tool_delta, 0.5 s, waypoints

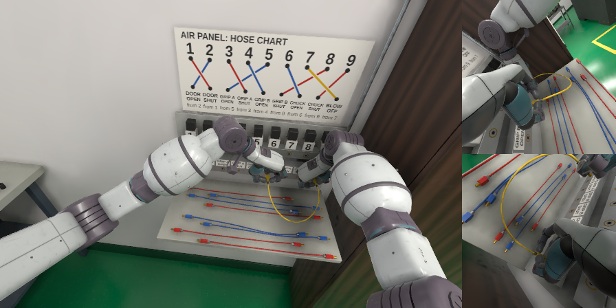R 364 602 586, 50 81 31, -86 46 21, 0, tips 26 45 134, 32 70 136, 9 56 78. L 153 536 522, 12 97 19, -99 13 -2, 0, tips 24 -44 134, 27 -72 135, 9 -56 80. Base. Camera 708, 3 63 78, 100 -4 0

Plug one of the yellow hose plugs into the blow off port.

R495503497499499500500t501517491i498484490m500500501 L499502501500500499500t500497499i501504498m500500500 B500500500
